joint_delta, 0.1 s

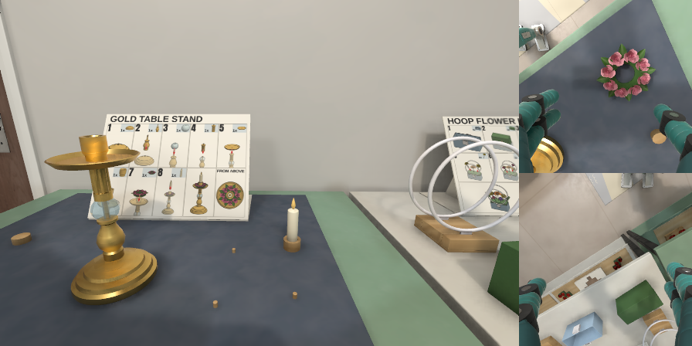R joints 110 84 -83 105 112 -94 -45, 418 -303 336, 4 0 -100, 0 100 0, 126, tips 0 -75 146, 12 74 147, -12 74 147. L joints 59 127 -93 105 115 -53 -115, 188 629 128, 1 -1 -100, 11 99 -1, 103, tips 0 62 146, 12 -58 147, -12 -58 147. Torso joints 489. Base. Camera 188 49 296, 82 50 -26, 52 -85 0

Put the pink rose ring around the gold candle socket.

Rm500500500 L490459453426534536458514t500506500i500490500m500489500 B500500500
